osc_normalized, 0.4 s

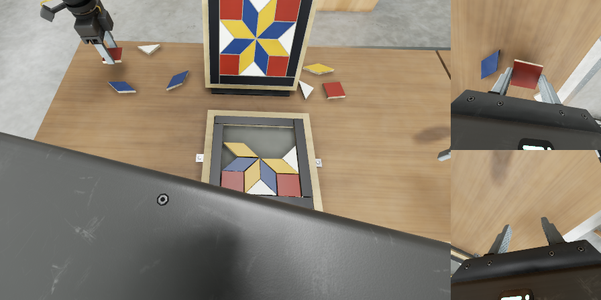R 380 -450 89, 0 1 -100, -39 -92 0, 62. L 531 479 61, 1 1 -100, 94 33 1, 54. Base. Head 14 66. Camera 108 15 505, 39 10 -91, 24 -97 0

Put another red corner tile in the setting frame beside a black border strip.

[0.000, 0.000, 0.000, 0.000, 0.000, 0.000, -0.13, -0.191, -0.393, -0.003, 0.005, 0.006, -0.027, 0.09, 0.000, 0.000, 0.000, 0.000, 0.000]
